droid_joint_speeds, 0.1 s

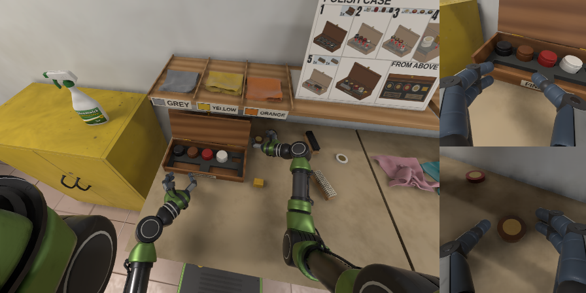R joints 4 13 89 60 -79 30, 698 -115 841, 83 34 -45, 45 -88 16, 66, tips 0 -42 146, 12 41 147, -12 41 146. L joints 9 -46 138 65 -41 33, 403 214 890, 92 21 -33, 22 -98 1, 56, tips 0 37 145, 12 -36 147, -12 -36 147. Torso joints 534. Base. Camera 105 10 1531, 59 9 -80, 14 -99 0

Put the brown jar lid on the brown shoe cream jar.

[-0.01, -0.01, -0.04, 0.07, 0.11, -0.07, 0.47, 0.000, 0.000, 0.000, 0.000, 0.000, 0.000, 0.000, 0.000, 0.000, 0.00, 0.00, 0.00, 0.00, 0.00, 0.00, 0.56, 0.000, 0.000, 0.000, 0.000, 0.000, 0.000, 0.000, 0.000, 0.000, 0.000, 0.000, 0.000, 0.00]
